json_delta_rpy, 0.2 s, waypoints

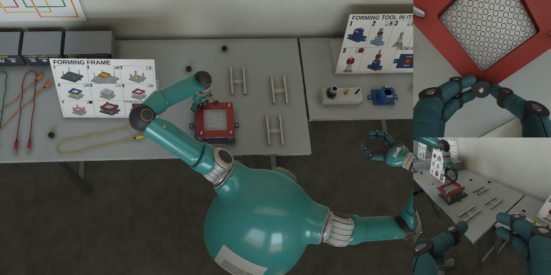R 399 -216 322, 23 86 -45, 97 -24 4, 40, tips 0 -29 146, 12 28 146, -12 28 146. L 315 441 105, 0 1 -100, -98 18 0, 18, tips 0 18 145, 12 -17 146, -12 -16 146. Base. Camera -351 137 1784, 31 12 -94, 47 -88 4

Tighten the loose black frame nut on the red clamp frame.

{"right": {"position": {"x": -0.1, "y": -0.2, "z": 0.0}, "thumb": {"thumb_x": 0.0, "thumb_y": 0.2, "thumb_z": 0.0}, "index": {"index_x": 0.0, "index_y": -0.6, "index_z": 0.0}, "middle": {"middle_x": 0.0, "middle_y": -0.3, "middle_z": -0.5}}, "left": {"position": {"x": 0.4, "y": -0.2, "z": 1.1}, "rotation": {"roll": 0.0, "pitch": 0.1, "yaw": 2.6}, "grip": 0.03, "thumb": {"thumb_x": 0.0, "thumb_y": -1.0, "thumb_z": 0.0}, "index": {"index_x": 0.0, "index_y": 1.0, "index_z": 0.0}, "middle": {"middle_x": 0.0, "middle_y": 1.0, "middle_z": 0.0}}}
